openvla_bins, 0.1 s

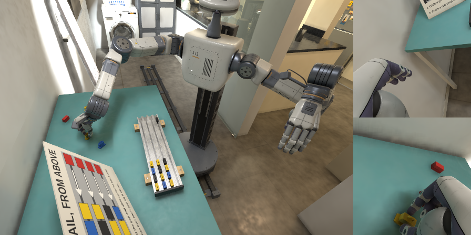R -426 79 835, -7 75 66, -91 -32 26, 6, tips 15 31 125, 16 62 126, 6 43 75, -10 40 66, -21 39 59. L 375 66 606, -7 75 66, 54 -53 66, 96, tips 15 12 123, 21 -106 124, 4 -106 125, -13 -107 122, -28 -104 102. Base. Camera 663, 7 -75 -66

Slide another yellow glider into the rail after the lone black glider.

128 128 128 128 128 128 0 128 129 128 128 127 128 128 128 128 128 128 128 128 128 128 128 128 128 128 128 128 255 128 128 128 128 128 128 128 128 128 128 128 128 128 128 128 128 128 128
